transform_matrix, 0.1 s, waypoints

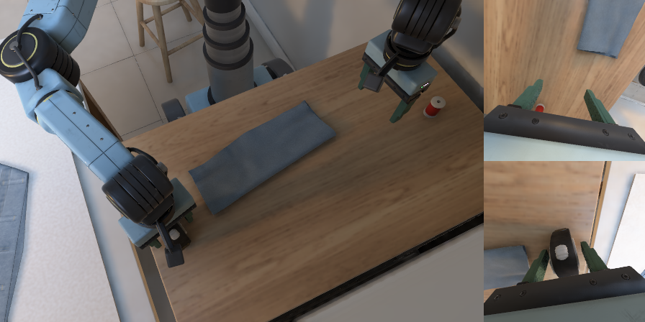R 567 -343 27, 0 0 -100, 27 -96 0, 62. L 525 110 94, -1 0 -100, -99 -13 1, 80. Camera 792 -274 685, -40 14 -90, 42 91 -4
right matrix: 0.963 0.269 -0.004 0.567 0.269 -0.963 -0.004 -0.343 -0.005 0.002 -1.000 0.027; gripper: 0.062
left matrix: 0.130 -0.991 -0.006 0.525 -0.991 -0.130 0.000 0.110 -0.001 0.006 -1.000 0.094; gripper: 0.080

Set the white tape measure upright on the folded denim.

right matrix: 0.963 0.270 -0.003 0.567 0.270 -0.963 -0.004 -0.343 -0.004 0.003 -1.000 0.027; gripper: 0.045
left matrix: 0.130 -0.991 0.002 0.525 -0.991 -0.130 0.002 0.111 -0.002 -0.002 -1.000 0.094
